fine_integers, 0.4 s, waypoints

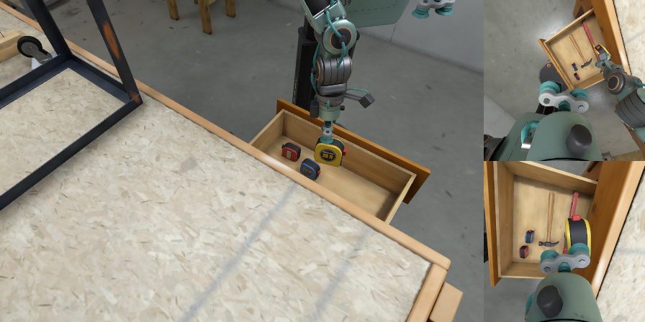R 501 -191 1021, 21 3 -98, 93 -33 18, 0. L 459 -12 1315, 0 0 -100, 0 -100 0, 40. Camera 1046 -447 1685, -60 3 -80, 11 99 -5
50113,-19092,102134,24756,17575,2871,0,45863,-1169,131488,-31408,-2,-3,4000

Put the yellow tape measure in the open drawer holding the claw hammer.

46461,-15081,93542,25202,17321,2631,0,45785,-1156,131506,-31413,-2,-4,4000
